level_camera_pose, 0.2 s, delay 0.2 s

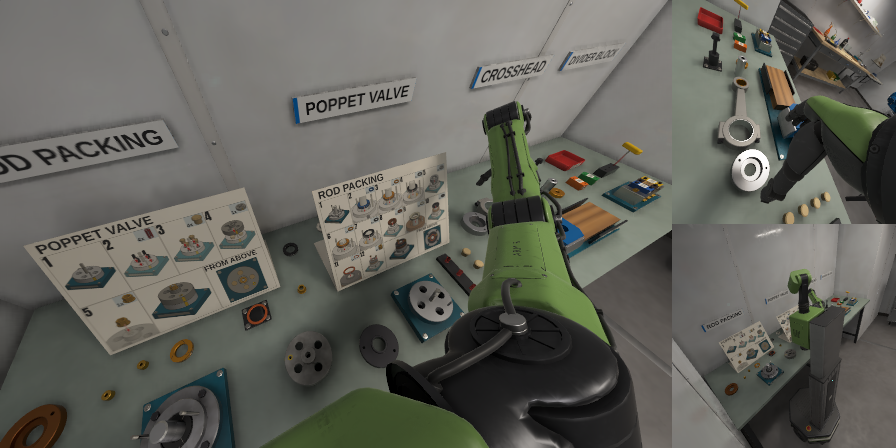R 507 436 539, 0 100 1, 98 0 -20, 96, tips 15 -17 121, 21 110 122, 4 111 123, -12 111 120. Base. Head -26 49. Camera 620, 0 75 66, 100 0 0
R627609385500600501598500480096t500500500i500500500m500500500r500500500 B500500500 E500500

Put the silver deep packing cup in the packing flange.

R627609385500600501598501480096 B526500499
